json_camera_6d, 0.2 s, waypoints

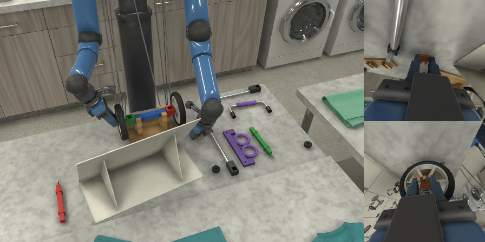R -271 -3 1410, 46 57 68, -33 -60 72, 31. L 56 56 1476, -25 44 86, -80 41 -44, 23. Base. Camera 1062, 0 -73 -68
{"right": {"position": [-0.271, -0.003, 1.410], "rotation": [-0.826, 0.557, 0.086, -0.332, -0.604, 0.725], "gripper": 0.031}, "left": {"position": [0.056, 0.056, 1.476], "rotation": [0.548, 0.797, -0.252, -0.799, 0.410, -0.440], "gripper": 0.023}, "base": [0.000, 0.000, 0.000]}

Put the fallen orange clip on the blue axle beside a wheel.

{"right": {"position": [-0.271, -0.003, 1.410], "rotation": [-0.826, 0.557, 0.086, -0.332, -0.604, 0.725], "gripper": 0.031}, "left": {"position": [0.055, 0.055, 1.476], "rotation": [0.548, 0.797, -0.253, -0.799, 0.409, -0.441], "gripper": 0.017}, "base": [0.000, 0.000, 0.000]}
